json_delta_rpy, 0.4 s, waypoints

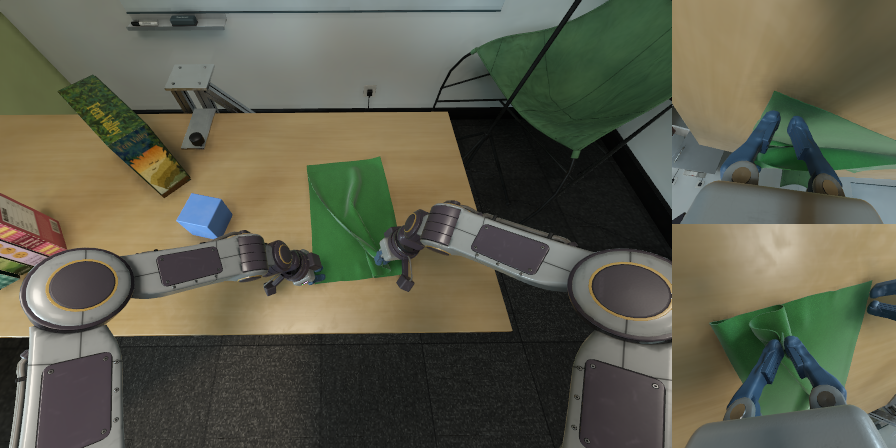R 437 -115 805, 0 30 -95, -21 93 29, 2. L 412 45 771, 10 -45 -89, 96 27 -3, 9. Base. Head 0 63. Camera 223 0 1416, 45 0 -89, 0 -100 0

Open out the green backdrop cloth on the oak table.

{"right": {"position": {"x": -0.1, "y": -0.2, "z": -0.4}, "rotation": {"roll": -0.1, "pitch": 0.0, "yaw": 0.0}, "grip": 0.00}, "left": {"position": {"x": -1.1, "y": -3.2, "z": 1.2}, "rotation": {"roll": 5.0, "pitch": 4.6, "yaw": 18.7}, "grip": 0.15}, "base": {"forward": 0.0, "left": 0.1, "turn_left": 0.0}, "head": {"pan": -0.1, "tilt": -0.1}}
